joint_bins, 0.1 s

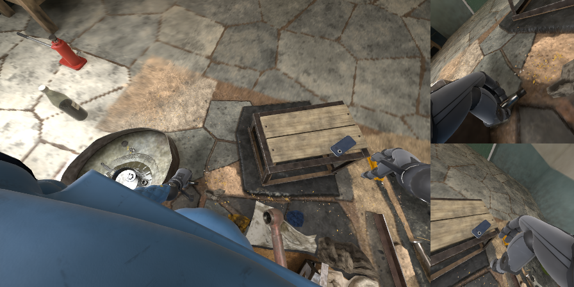R joints 109 66 -119 119 -156 64 -75, 600 -359 448, 0 0 -100, 91 -42 0, 50, tips 17 13 124, 27 80 125, 6 80 124, -13 41 66. L joints 20 13 -43 49 -55 -26 104, 360 216 50, -13 -2 -99, -98 -17 13, 17, tips 17 -30 123, 25 -63 125, 6 -63 124, -13 -42 57. Torso joints 5. Camera 295 23 964, 32 15 -93, 42 -91 0

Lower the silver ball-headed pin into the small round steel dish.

128 128 128 128 128 128 128 133 128 128 128 128 128 128 128 128 128 128 128 128 128 128 128 128 128 128 128 6 128 128 128 128 128 128 128 128 128 128 128 128 128
